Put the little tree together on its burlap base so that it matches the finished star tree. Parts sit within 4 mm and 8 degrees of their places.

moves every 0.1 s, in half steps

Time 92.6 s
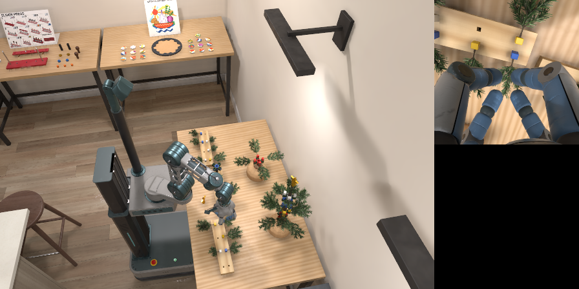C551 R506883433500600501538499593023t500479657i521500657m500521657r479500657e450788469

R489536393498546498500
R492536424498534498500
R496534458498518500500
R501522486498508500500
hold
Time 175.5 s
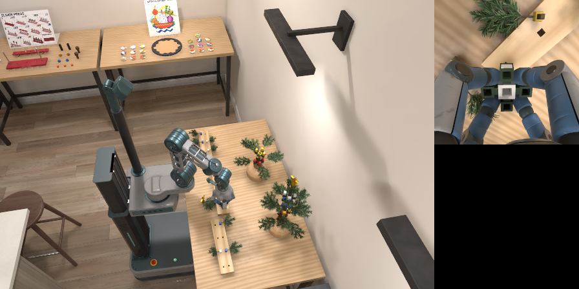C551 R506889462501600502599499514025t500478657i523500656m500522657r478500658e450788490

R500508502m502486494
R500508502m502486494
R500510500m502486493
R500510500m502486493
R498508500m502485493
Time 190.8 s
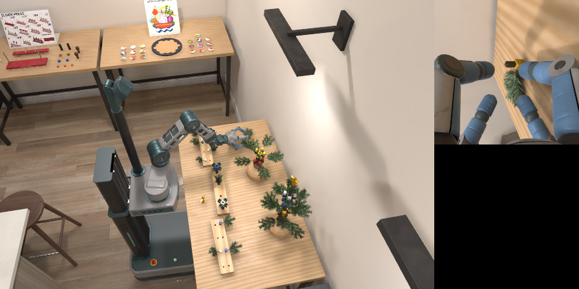C551 R543902594580538546442565548053t500465657i536500658m500536658r466500658e460814548

R460458477
R462446477
R470440478
R483460487
R494486497
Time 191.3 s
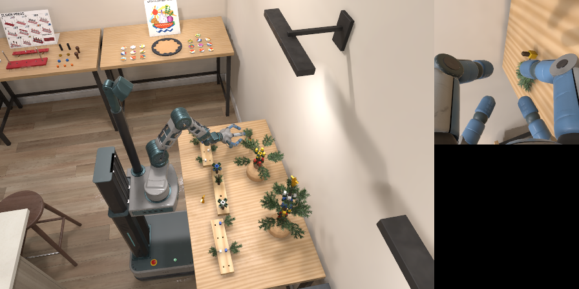C551 R535890589580538546442565548054t500464657i537500657m500536657r464500658e449803542

hold
hold
R504484502498502504500t500506500i494500500m500495500r506500500
R508472505497504512500t500512500i488500500m500489500r512500500
R513472511494508525500t500512500i488500500m500489500r512500500
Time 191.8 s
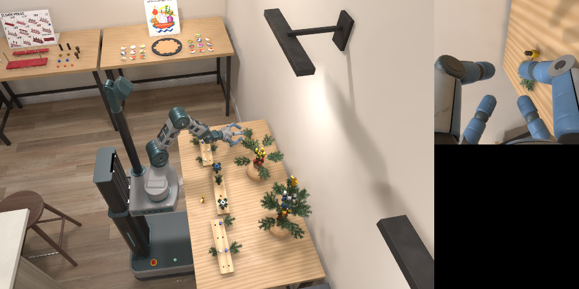C551 R535887590579542544440564548045t500469658i532500658m500533657r468500658e446801542

R519480512491514535500t500505500i495500500m500490500r505500500
R525488514487520541500t500504500i495500500m500495500r504500500
R527494514486522543500t500502499i497500499m500498499r503500499
R525502516486524543500t500506498i491500497m500495497r509500497
R523512516486526543500t500502499i497500499m500497499r503500499
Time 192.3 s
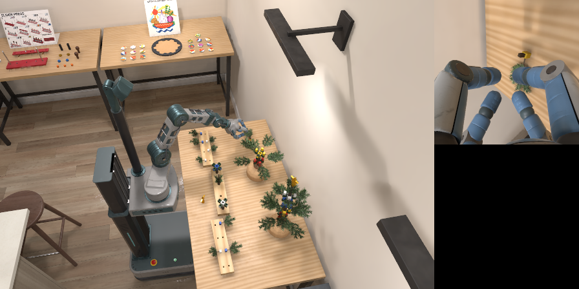C551 R541885592567569528429547553028t500477657i524500657m500524657r476500657e446800545

R521522516483526540500t500505498i493500497m500492497r507500497
R521528512483524534500t500498501i503500501m500502502r497500501
R515534509488518525500
R506534505493512515500i504500502
R502522502497506506500r498500501
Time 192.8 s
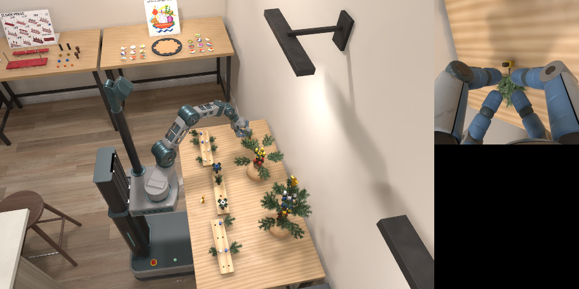C551 R545893595546589506430533563026t500478657i522500657m500522657r478500657e459810555

Ri501500501r499500501
hold
hold
R514522499500496500500
R530546497
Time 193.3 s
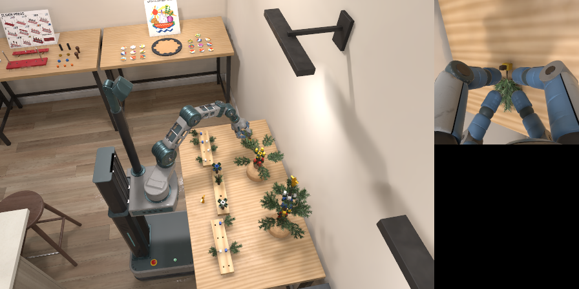C551 R547897595545589505429533562026t500478657i523500658m500523657r477500657e461812555

R538558499500496502500
R532554501e533540507
R522538502
R514526503
R508512501
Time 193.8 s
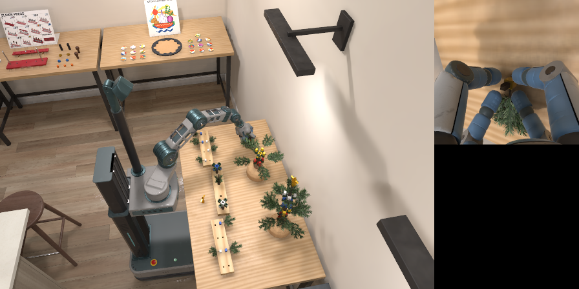C551 R554908596544589506428532561026t500478657i523500658m500523657r477500657e469820557

hold
hold
R500500500
hold
R500502500
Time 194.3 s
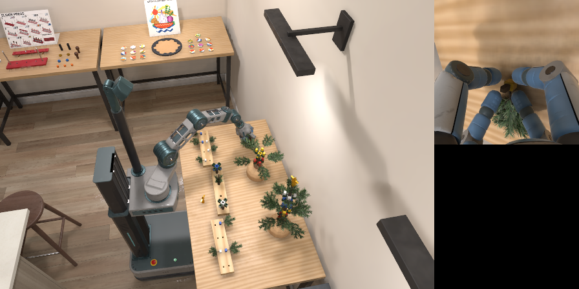C551 R554909596545589506428532562026t500478657i523500658m500523657r477500657e469821557

R500504502502498500500
hold
hold
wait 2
R500500500t500504500i495500500m500495500r505500500
hold
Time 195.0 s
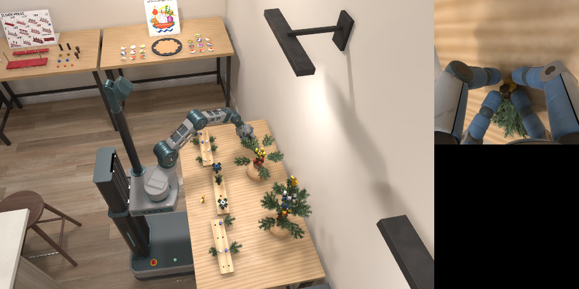C551 R554909596545589507427531561025t500478657i522500658m500522657r478500658e470821557

Rt500504500i495500500m500495500r505500500
Rt500504500i495500500m500495500r505500500
Rt500504500i495500500m500495500r505500500
Rt500502500i497500500m500499500r505500500
R500488502500502500500t500502499i496500498m500496498r503500498
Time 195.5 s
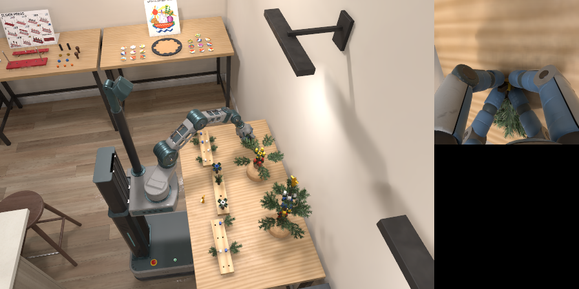C551 R554909596545589507427531561016t500483658i517500659m500517658r484500658e470821557

R498468504502504500500t500506497i490500495m500490495r509500495
R486446505508520499500t500509495i485500492m500485492r514500492
R464432503520544498500t500509495i484500491m500485492r514500492
R448434500532562495500i488500493m500489494
R441448495538574495500i492500496m500493497r511500494
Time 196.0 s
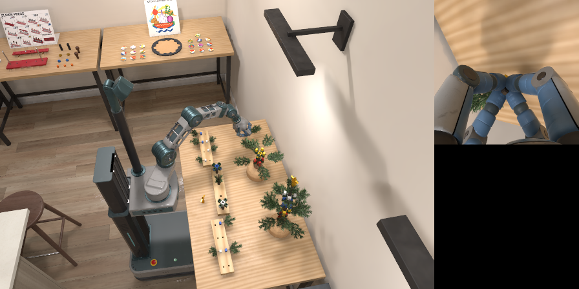C551 R548896597548587506449522583003t500487655i510500655m500510654r488500655e460813556

R445464493542580493500
R452476498543580490500e434486507
R464486501545578490500
R480496502545578488500
R500504504547576486500
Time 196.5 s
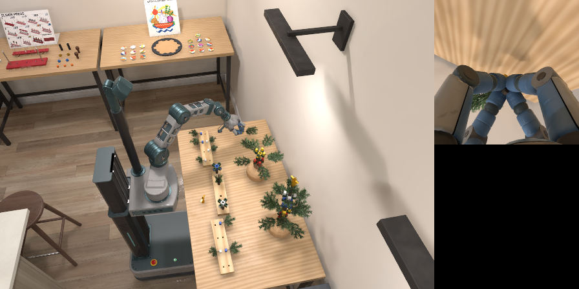C551 R537890596559581502518484597003t500488655i510500655m500510655r489500655e446809557

R513510513551572484500
R520510518553570484500
R524512522555568481500
R528514528554566479500i492499496r511499494e501554536
R531516530556562475500i492499496m499494497r511499494
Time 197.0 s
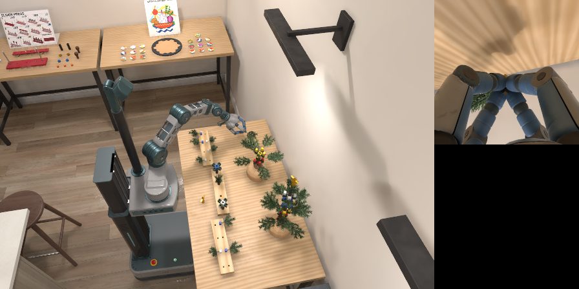C551 R542892600570572498560443557003t500488655i510500655m500510655r489500655e445818565

R531518530558560473500i492499495m499494496r511499493
R531516532560556473500t500506497i492498495m499494496r511498493
R529514530560552471500i492498495m499494496r512498493
R524512528561550467500i492498496m499494497r511498494
R516510527561544465500i492498496m499494497r511498494
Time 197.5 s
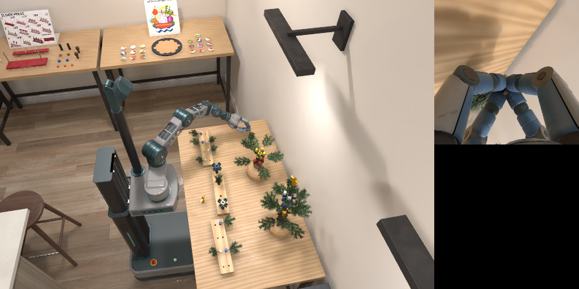C551 R551896609584554491551417478003t500488655i510500655m500510654r489500655e447836575

R510508523559540463500i492498496m499494497r512498494
R492508519557534461500i492498496m499494497r512498494
R469510517555528457500i492498495m499494497r512498493
R455508516548522456500i491498495m499494497r512498493
R455506514541516460500i491498495m499494497r512498493
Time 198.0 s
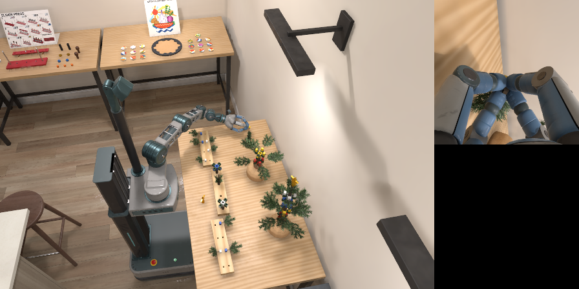C551 R547897614595527486509432428004t500487655i511500655m500510655r489500655e441856582

R468514507530510469500i491498495m499494497r512498493
R484526501516506481500i491498495m499494497r512498493
R496528496507504489500i490498494m499494497r512498493
R504518496i490498494m499494497r513498492
Ri490497495m499494498r513497493
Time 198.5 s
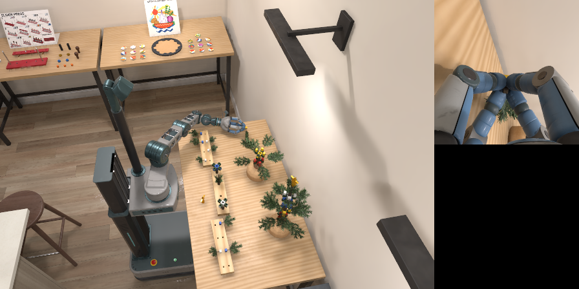C551 R543901615598513484494443418005t500487656i512500656m500511655r488500656e439869584

Ri490497495m499494498r513497493
Ri490497494m499494497r513497492
R502494500510500499500t500505498i492497497m499497499r509497495
R504478502530502497500t500504499i494497498m499499500r507497496e492490497
R506464501552506494500t500503499i496497499m499501501r506497497e489490493
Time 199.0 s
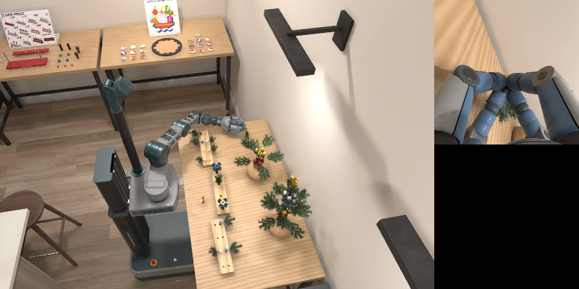C551 R544899615598513484493451413006t500486656i513500656m500511656r488500656e439868583

R506460501567508490500t500502499i498498499m499502501r503498498e487496489
R510466497571510490500t500501499i498498499r502498499
R510476497567510490500i498498498r502498499
R508492497549508492500t500502499i497498498r503499499
R504506500528504496500i497498498r502498499
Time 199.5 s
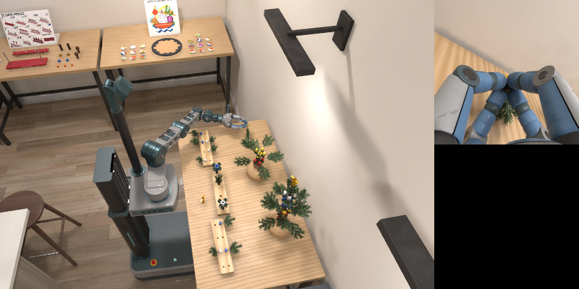C551 R546892614598515484483507402008t500486656i514500657m500513657r488500656e438869581

R498512502512502497500i497498498m500497498r502499499
R496516500i496499498r501499499
R492518499t500501500i496498499
R482512502t500499500i496498498m500499499
R474508504i497498499e482494503
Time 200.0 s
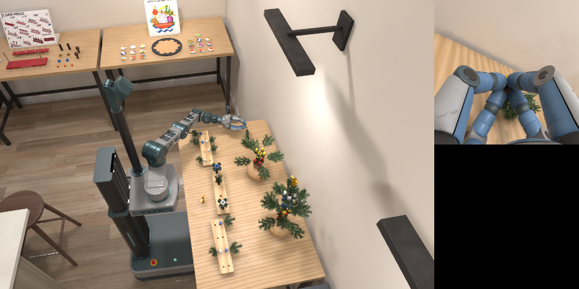C551 R544895615598514484482512402008t500487656i514500657m500513656r488500656e437871582

R474510504m500498499r501500500e480488502
R476510502e482494502
R474510502e480500500
R480506502500500500500
R490504501
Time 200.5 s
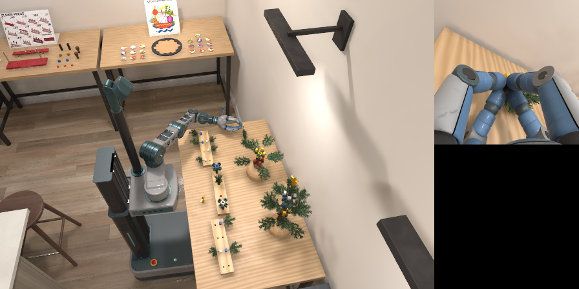C551 R537898616598514485483512402008t500486656i513500656m500513656r487500656e432870582

hold
hold
hold
R504486496514502499500
R509474489528504496500
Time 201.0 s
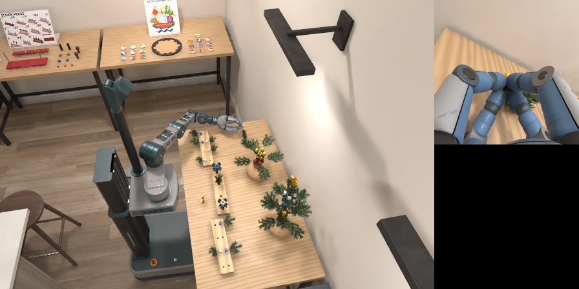C551 R537897616598514485482516403008t500486656i513500656m500513656r487500656e432870582

R517468483540506493500
R524472480546508492500
R526480480548508494500e509490487
R519488482546506492500e505490490
R509498489534504493500
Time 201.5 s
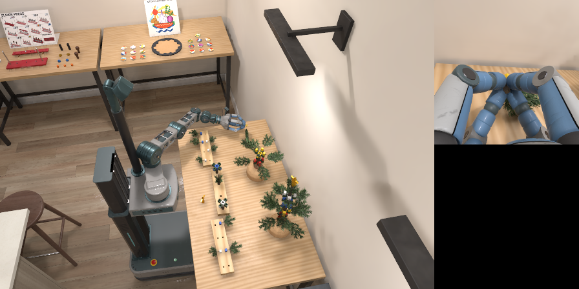C551 R543891611598514484479553418008t500486656i513500656m500513656r487500656e433868579

R503508494518502497500
R502508496508502499500
R502502498
hold
hold
